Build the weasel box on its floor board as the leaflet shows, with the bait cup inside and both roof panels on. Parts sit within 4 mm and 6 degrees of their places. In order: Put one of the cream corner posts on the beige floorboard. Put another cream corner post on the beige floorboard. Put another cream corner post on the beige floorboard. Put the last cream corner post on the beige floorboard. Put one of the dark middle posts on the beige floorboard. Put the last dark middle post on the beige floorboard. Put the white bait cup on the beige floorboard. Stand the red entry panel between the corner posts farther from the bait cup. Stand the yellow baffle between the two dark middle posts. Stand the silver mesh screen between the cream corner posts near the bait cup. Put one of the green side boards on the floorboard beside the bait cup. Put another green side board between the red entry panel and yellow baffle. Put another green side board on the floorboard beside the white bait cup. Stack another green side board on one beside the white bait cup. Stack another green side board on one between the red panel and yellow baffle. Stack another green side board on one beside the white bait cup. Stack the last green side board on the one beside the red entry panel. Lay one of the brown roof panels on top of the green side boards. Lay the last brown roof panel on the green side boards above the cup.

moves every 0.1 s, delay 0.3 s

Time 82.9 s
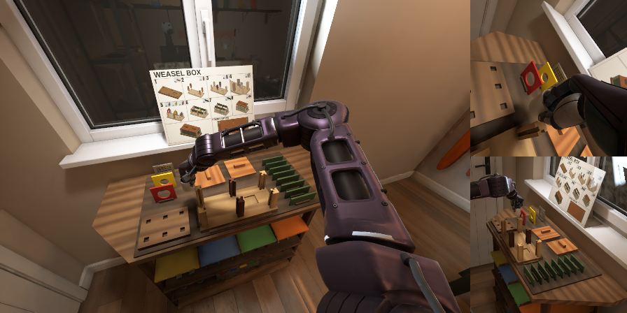C537 R466598350498600501422498563000t513534604i520546605m505547606r492535548l482534543e546534326 E473537

R555502504500520499500e543508483
R555506505499518499500
R554511504499516499500e543520479
R551518504500513499500e538524479
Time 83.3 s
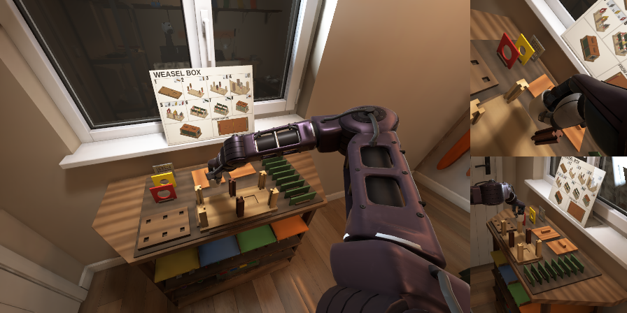C537 R489597351498600502444497583000t513534604i520546605m505547606r491535547l482535543e564535321 E473537

R547527504500511499500
R537538504500509499500
R527544503500507500500
R515543501
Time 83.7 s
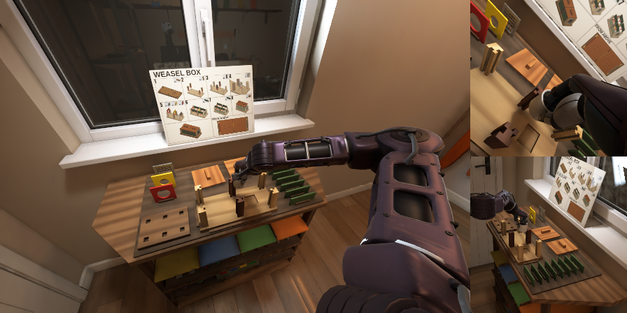C537 R510602353498600502462498592000t513534604i520546605m505547606r491535547l482535543e580542313 E473537

R508536499
R502523499
R500511499
hold
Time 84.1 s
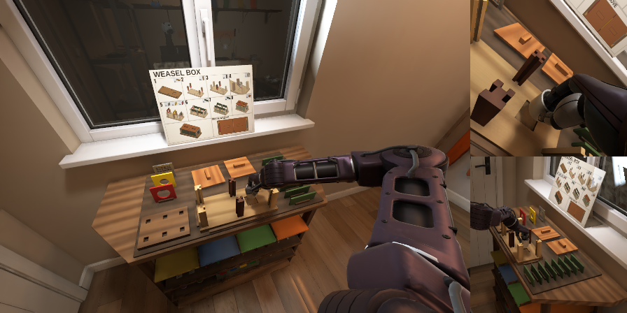C537 R520619355498600501469498595000t513534604i520546605m505547606r491535547l482535543e586549309 E473537

R500501499
hold
hold
R499499499
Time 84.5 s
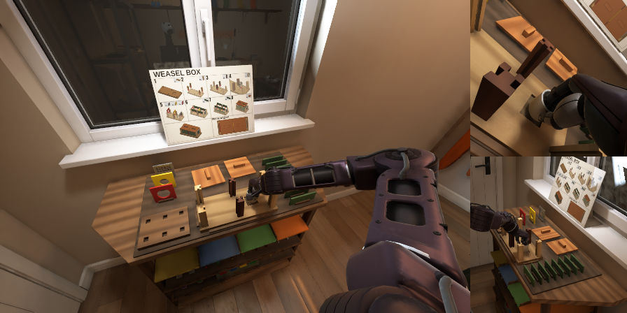C537 R521624354498600501469498595000t513534604i520546605m505547606r491535547l482535543e585551310 E473537

R499501499502501501500
R498504498505501502500
R498506497506500503500
R499506498
R499505499
R499504499
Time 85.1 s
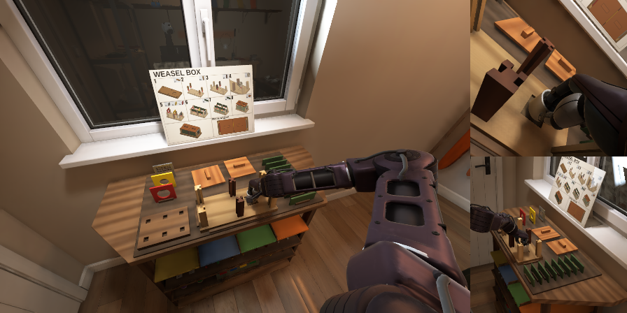C537 R521625354497600505470494595000t513534604i520546605m505547606r491535547l482535543e586552310 E473537

R499503499
hold
hold
hold
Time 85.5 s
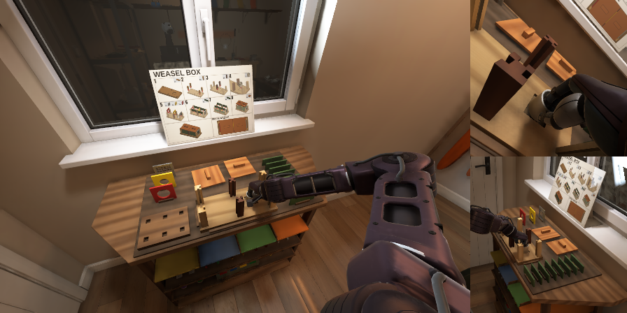C537 R520627354495600507470492595000t513534604i520546605m505547606r491535547l482535543e586554309 E473537

R500500499501500500500
R500501499
R500502499501500499500
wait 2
Rt501509497i499495498m500495497
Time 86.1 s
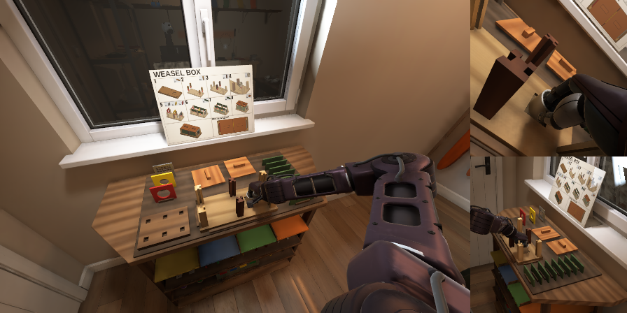C537 R521628354495600508470491595000t513534604i520546605m505547606r491535547l482535543e586554309 E473537

Rt500503499i500498499m500498499
R499498499t500499500i500501500m500501500
Rt500497500i500504500m500503500
Rt500495500i500505500m500505500
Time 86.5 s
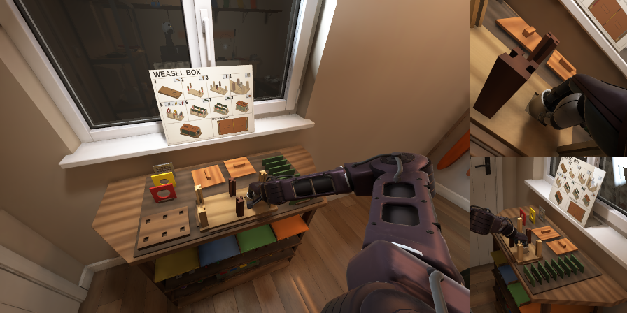C537 R521628354496600508470491595000t513533605i520546605m505546605r491535547l482535543e585554310 E473537

Rt500491500i500508500m500508500r500498502l500499501
Rt500494500i500505500m500505500r500499505l500499504
hold
Rr500500503
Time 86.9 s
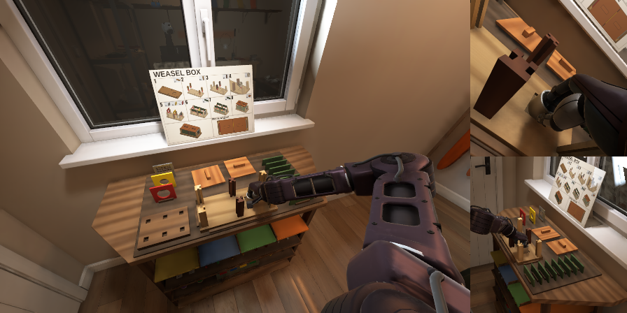C537 R521628354496600508470491595007t513530605i520550605m505550605r491535547l482535543e586554310 E473537

R500494499r500500502l500500501
R500484499l500500501
R497472500t500498500i500502500m500502500r500500502l500500501
R491463500l500500501
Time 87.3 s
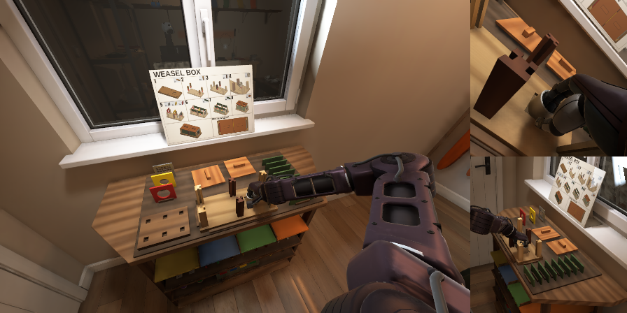C537 R521627354496600508470491595018t513524605i520555605m505555605r491534552l482533547e586554310 E473537

R480461501r500500502l501500501
R466465503l501500501
R454473504499500500500
R446482505l500500501
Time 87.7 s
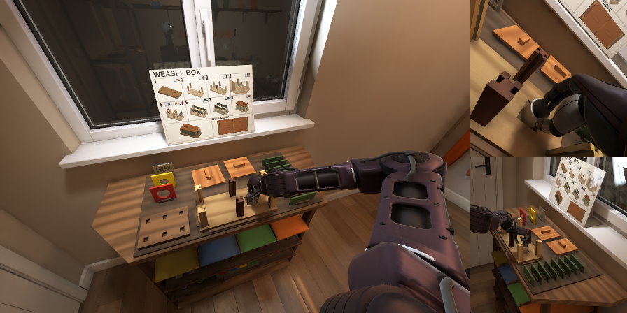C537 R519618354496600509470491595020t513523605i520556605m505556605r491534554l481533548e587552308 E473537

R444490504499500499500e449487529
R444495504499500499500e445490526
R445497504499500499500e445494521
R443498504499500500500e444498517
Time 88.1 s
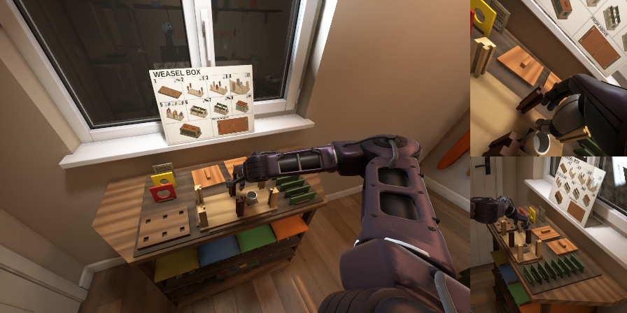C537 R503607356496600508470491595021t513522605i520556605m505557605r491534555l482533549e576547317 E473537

R444498504499500500500e446498512
R445497505499500500500e446499508
R445496505499500500500e447499504
R446495505499500500500
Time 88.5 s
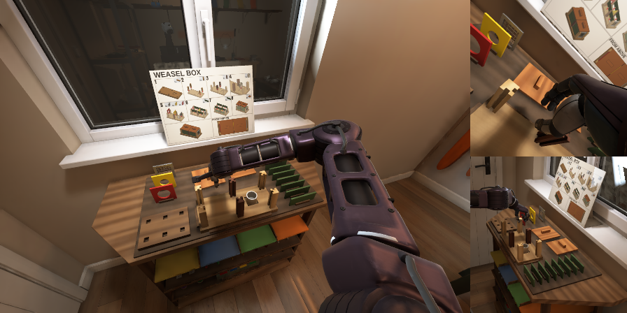C537 R481606358497600506470494595021t513522605i520557605m505557605r491534556l482533550e553544326 E473537

R446496504
R445496504499500500500
R445500504
R445506504500500500500
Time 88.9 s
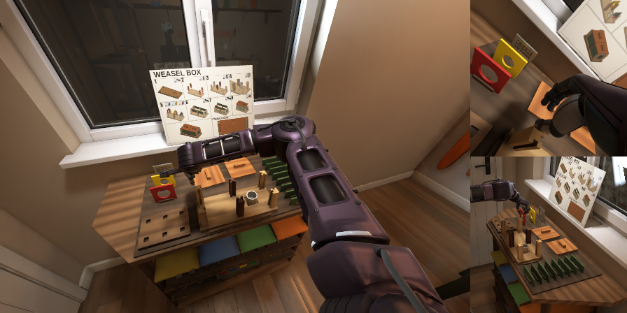C537 R459605360498600503470496595021t513522605i520557605m505557605r491534556l482533550e531543328 E473537

R454513504500500500500
R469520503e463518485
R485520502e480512490
Re493506496
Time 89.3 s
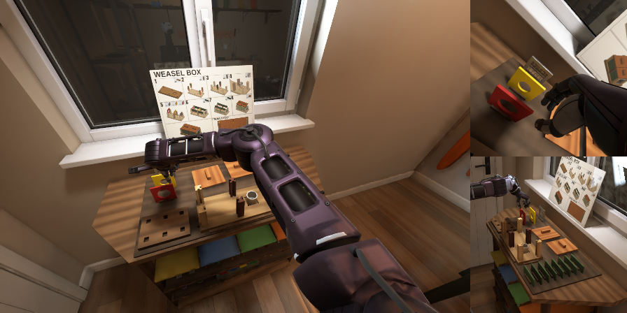C537 R437605362499600501470498595021t513522605i520557605m505557605r491534556l482533550e509547324 E473537

R500503500
hold
hold
hold
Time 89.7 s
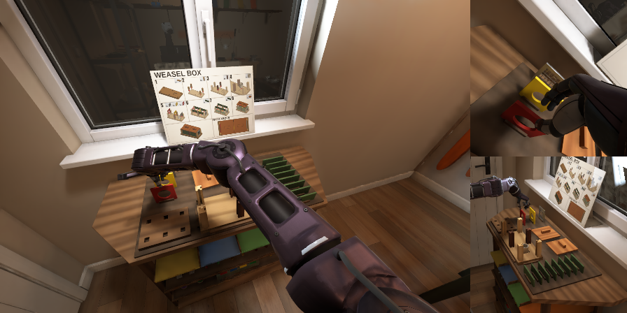C537 R429612363499600501470499595021t513522605i520557605m505557605r491534556l482533550e499553319 E473537

hold
hold
R500500500
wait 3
R500502497
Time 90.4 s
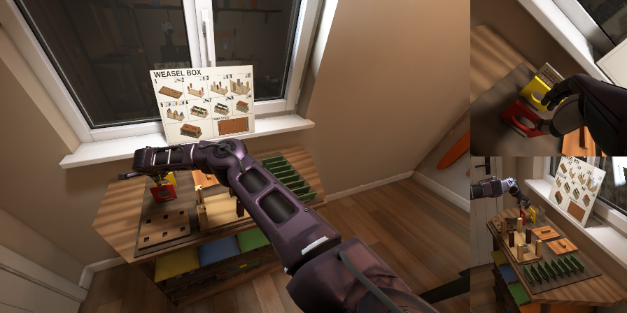C537 R429612363498600501470498595021t513522605i520557605m505557605r491534556l482533550e499553319 E473537

R500505495
R500509496
R499512497
R499512498
R500510498t500505500i500495500m500494500
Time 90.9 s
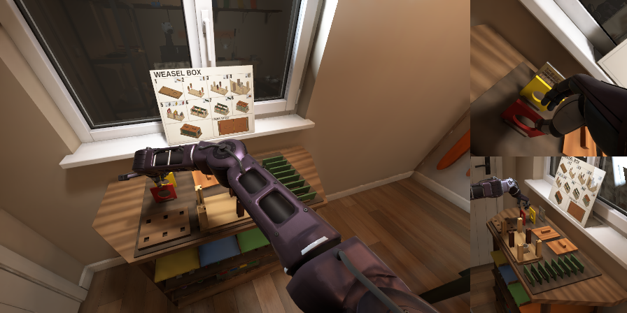C537 R429613363498600501470498595021t513522605i520557605m505557605r491534556l482533550e499553319 E473537

R500506498
Rt500505500i500495500m500494500
Rt500505500i500495500m500494500
Rt500505500i500495500m500494500
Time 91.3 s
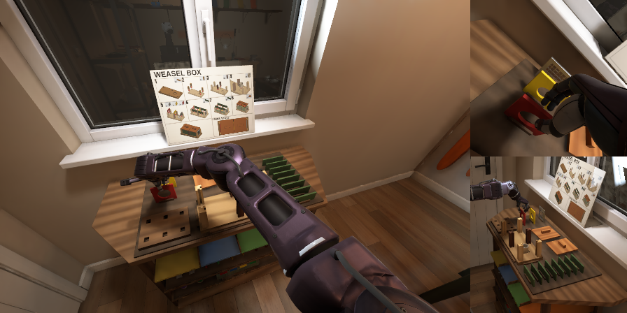C537 R429617362498600501470498595019t513523605i520555605m505555606r491534556l482533550e499556319 E473537

Rt500505500i500495500m500494500
Rt500501500i500494500m500499499
Rt500500499i499494500
Rt500507498i499498499m499496498
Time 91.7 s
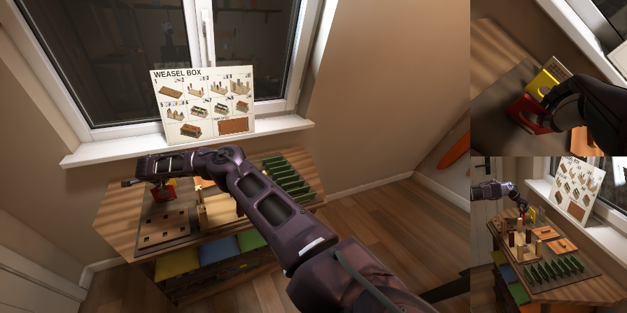C537 R429618362498600501470498595006t513529605i520549605m506547606r491534556l482533550e498557319 E473537

Rt501513496i498498498m499494498r500500497l501500498
Rt501512497i499498498
hold
R500498499t501510497i499496498r500500498l500500498
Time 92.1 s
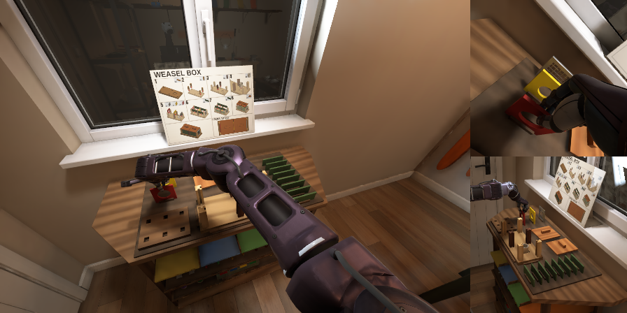C537 R429618362498600501470498595004t513529605i520545606m505546605r491534556l482533550e498557319 E473537

R500488499r500500498
R500475499
R504462497500496500500r500500498l500500498
R511455494500490499500e523471511
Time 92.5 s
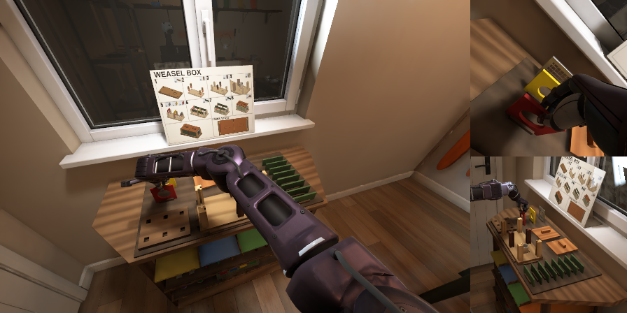C537 R429618362498600501470498595003t513530605i520546606m505546606r491534553l482533547e499557319 E473537

R524456489500480499500e543468516
R535462484500471500500t500509497r500501498l500501499e560471517
R539471482499465500500
R537478482499462500500
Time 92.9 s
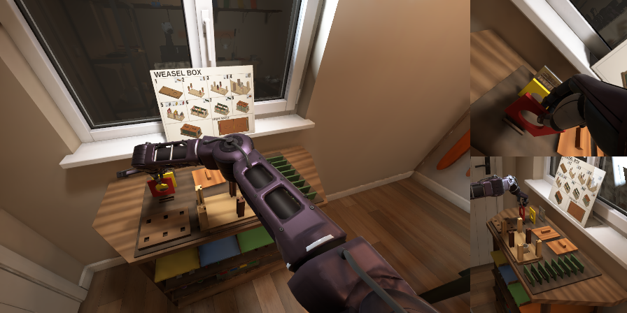C537 R431605361499600501464498593003t513531605i520546606m505546606r492534550l482534545e504549322 E473537

R533485483499461500500
R532488483500461500500
R531490483500461499500
R531490484499461499500
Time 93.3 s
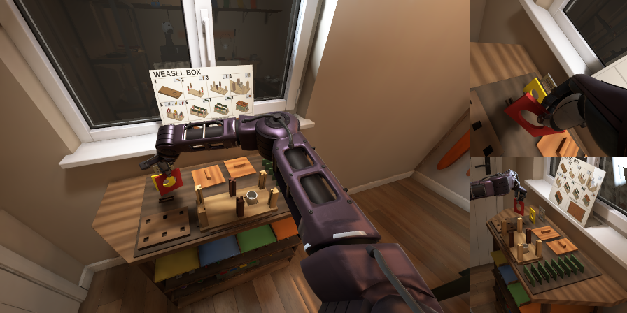C537 R444593355498600501428498569003t513530605i520546606m505546606r492535549l482534544e527540327 E473537

R531490485499460499500
R530491485499462500500e521508498
R529496485499469500500
R526501486499477500500
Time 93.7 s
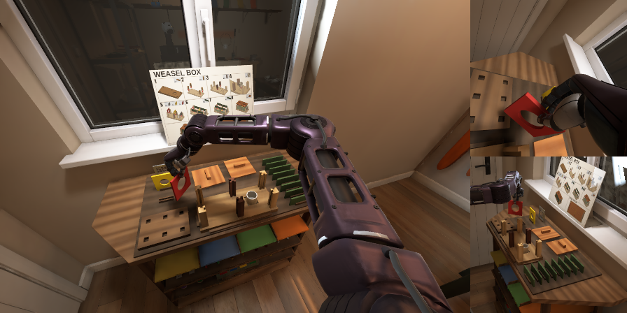C537 R456588349499600500403499523003t513530605i520546605m505546606r492535549l482534544e543542327 E473537

R516505491499486500500
R506506496
hold
hold
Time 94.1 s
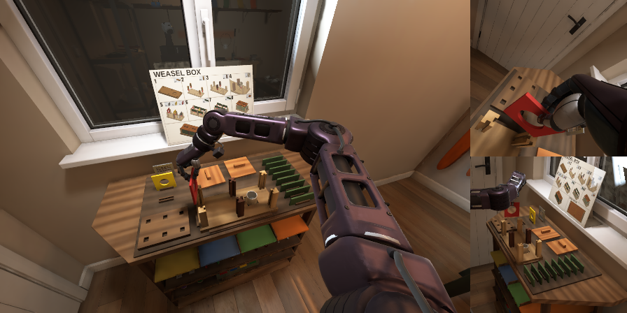C537 R466586344499600499401499483003t513530605i520546605m505546606r492535549l482534544e552546326 E473537

Rt499509497m500494497r500501500
hold
hold
R500500500502495501500
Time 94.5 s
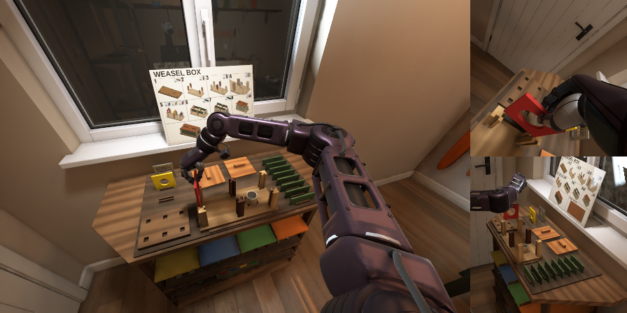C537 R469588342499600499403498475003t513530605i520546605m505546606r492535549l482534544e553547326 E473537

R501501501504491502500
R501503500503492502500
R501503499
R500501498
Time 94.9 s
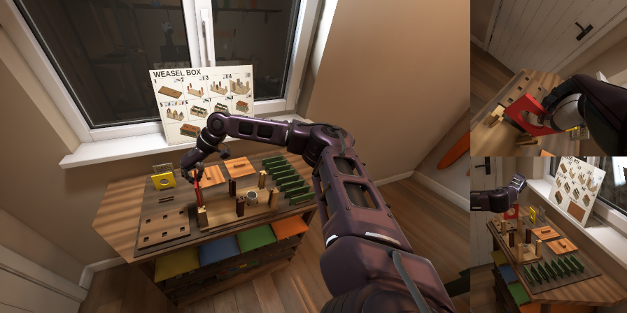C537 R469588343498600499404498473003t512530605i520546605m505545606r492535549l482534544e553547326 E473537

hold
hold
Ri500497499
hold
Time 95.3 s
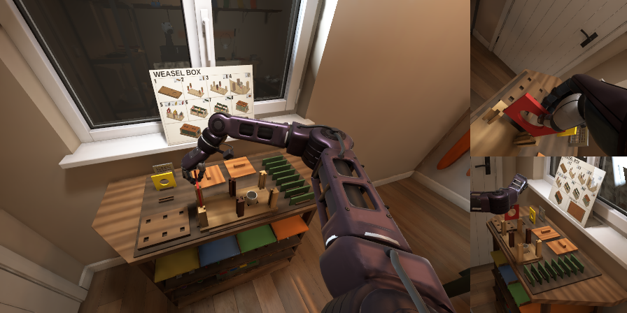C537 R469589343496600502406497466003t512530605i520546605m505545606r492535549l482534544e553549326 E473537

hold
hold
hold
R499500498
hold
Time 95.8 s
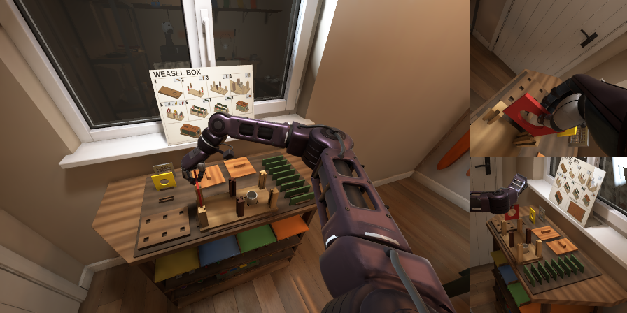C537 R469589343496600502406497466003t512530605i520546605m505545606r492535549l482534544e553549326 E473537

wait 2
R500500499500501500500t501509498m499493497
R500500499501501500500
R499501499501501500500
R499501499
R499503498
R500503499
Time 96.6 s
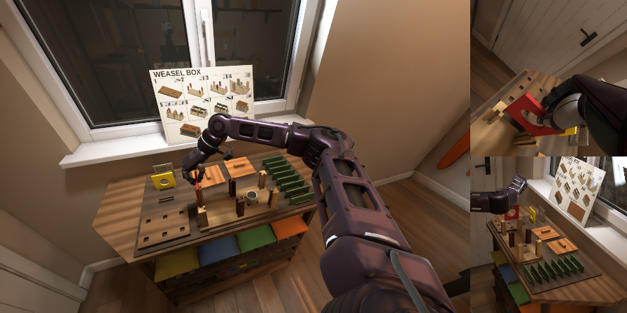C537 R469589343496600502406497467003t513530605i520546605m505545605r492535549l482534544e553549326 E473537

R500502499
hold
R499500498
hold
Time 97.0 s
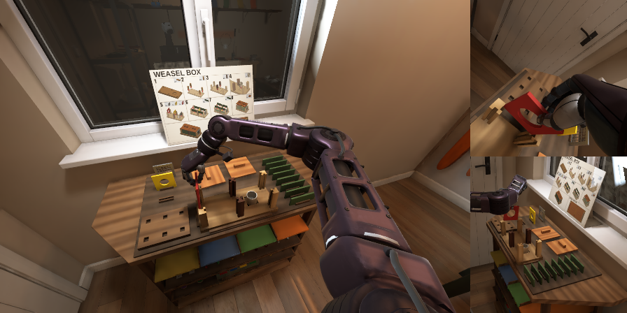C537 R469590343496600502406497467003t513530605i520546605m505545606r492535549l482534544e553549326 E473537

Rt499509497
hold
R500497498502499499500
R500493498506497499500
R499492497508496499500
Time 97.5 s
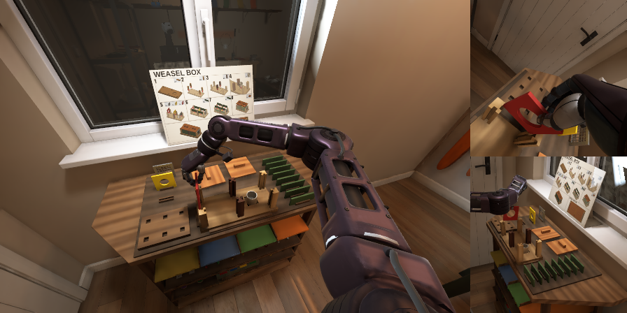C537 R469591343496600502406497467003t513530605i520546605m505545606r492535549l482534544e553549326 E473537

hold
hold
hold
hold
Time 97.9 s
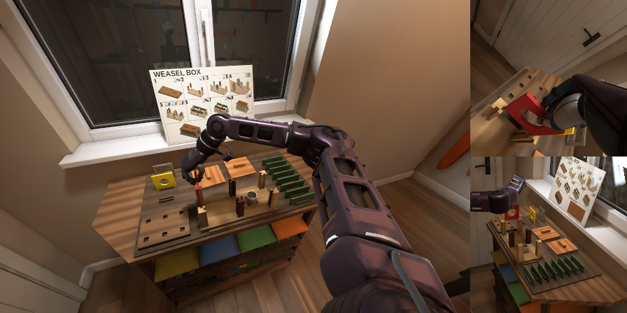C537 R469589343497600508407501464003t513530605i520546605m505545606r492535549l482534544e553548326 E473537

R500501500498499499500
R499503500497498499500
R499503500497498499500
R499503500
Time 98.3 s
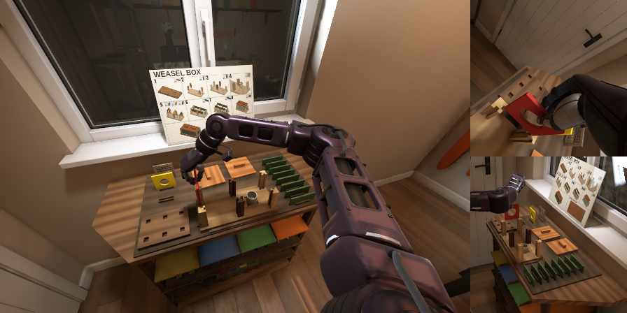C537 R469589343497600510407501463003t513530605i520546605m505545606r492535549l482534544e553548326 E473537

R500503500
R499503499
hold
hold
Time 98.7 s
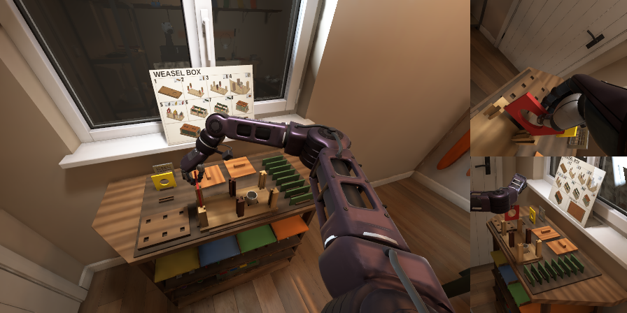C537 R469590343499600506408501461003t513530605i520546605m505545606r492535549l482534544e552549326 E473537

hold
R500509498
R500520498501500500500e501507500
R500528499e501509500
R500530499
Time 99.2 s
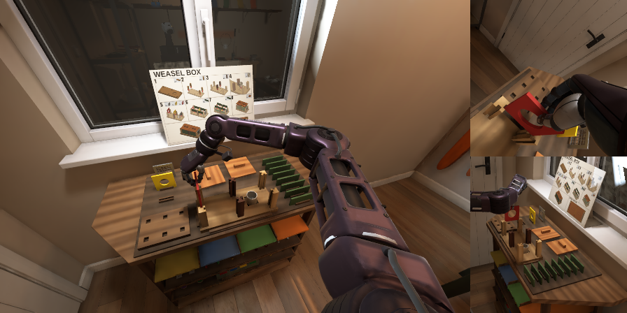C537 R468591343499600506408501461003t513530605i520546605m505545606r492535549l482534544e551549327 E473537

R500531499
R500531498
R500527498
R500521498t499507498i499498499m500496498
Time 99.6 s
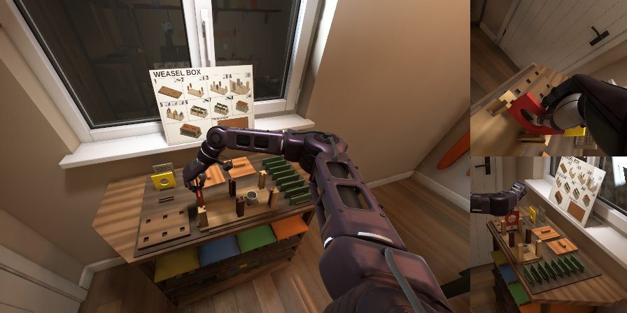C537 R469601343499600507408501461003t513530605i520546605m505545606r492535549l482534544e552553327 E473537

R500512498t500502499i500499499m500499499
R500503498t500499500i500501500m500501500
Rt500497500i500503500m500503500
Rt500495500i500505500m500505500
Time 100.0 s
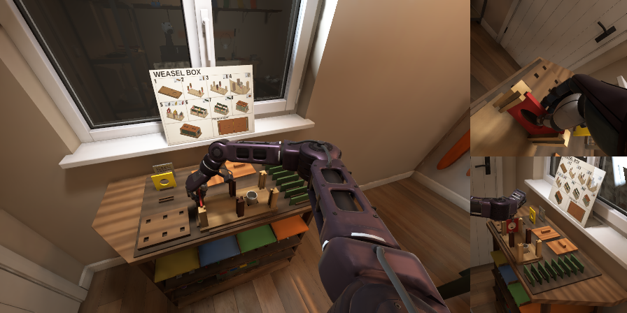C537 R469612343499600507408501461003t512530605i520546605m505545606r492535549l482534544e551558326 E473537

Rt500494499i500506500m500508500r500499502l500499502
Rt500497499r500499504l501498503
Rt500500499l500499502
R499492499r500500503l500500501
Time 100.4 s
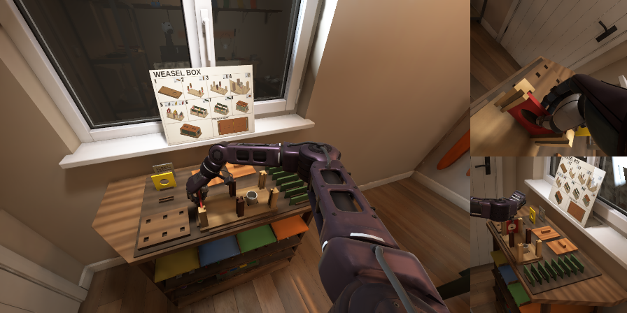C537 R469613343498600507408501461009t512526605i520549605m505548605r492535549l482534544e551559326 E473537

R499479498t500501500l500500501
R499469498r500500502
R500467498l500500501e503482500
R500474499l500500501
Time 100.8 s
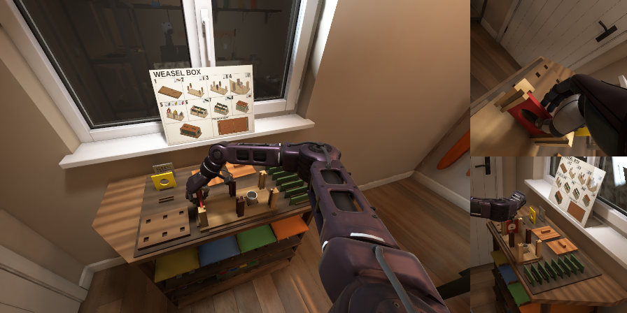C537 R469612343498600507408501461017t513524604i520554605m505554606r492534553l482533547e551559326 E473537

Rr500500501l500500501
R499497499l501500501
Rl501500501
Rl500500501
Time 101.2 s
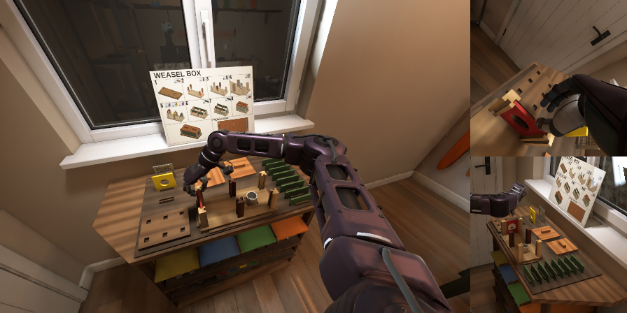C537 R469602343498600507408501461017t513525604i520554605m505554606r492534554l482533548e552553326 E473537

Rl500500501 B500500501
R500499499 B500497508
B500493520
B500488535
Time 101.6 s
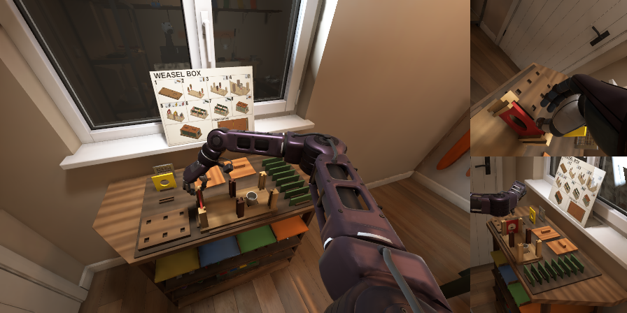C537 R469601343498600507408501461017t513525604i520554605m505554606r492534555l482533549e552553326 E473537

B500484549
B500481560
B500478567
B500476574
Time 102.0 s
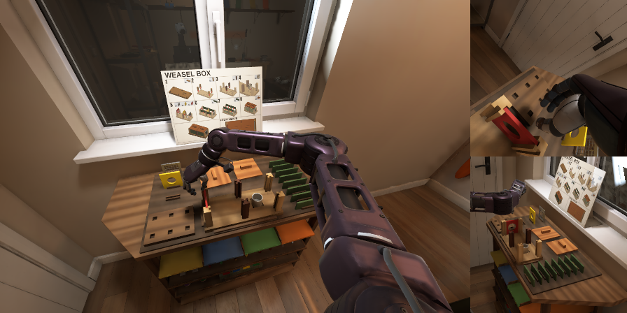C537 R469601343498600507408501461017t513525604i520554605m505554606r492534555l482533550e554553325 E473537

B500475576
B500475575
B500477570
B500480562
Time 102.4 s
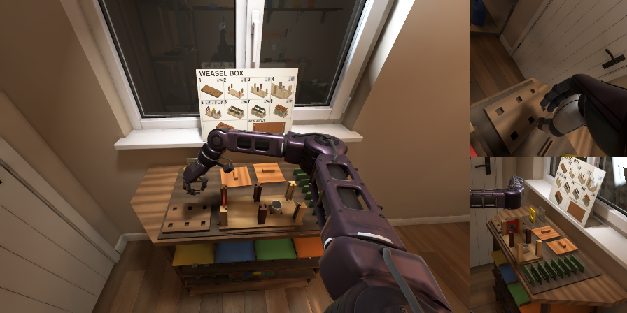C537 R469601343498600507408501461017t513525604i520554605m505554606r492534555l482533550e554553325 E473537

B500483552
B500487539
B500492526
hold
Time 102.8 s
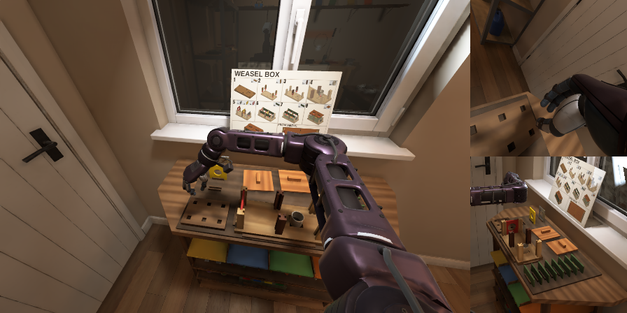C537 R469601343498600507408501461017t513525604i520554605m505554606r492534555l482533550e553553325 E473537

hold
hold
hold
hold
